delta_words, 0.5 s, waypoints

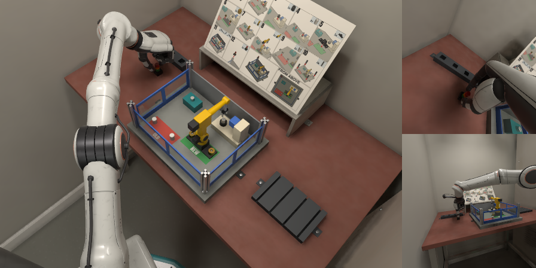R -164 909 879, 2 100 1, 74 -2 68, 10, tips 22 44 177, 22 88 178, 9 62 105, -14 57 94, -31 56 84. Base. Camera 956, 0 85 53, 100 0 0

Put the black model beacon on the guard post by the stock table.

R right 0 close 10t500507499i501490500m500500500r500500500l501500500 B500500500
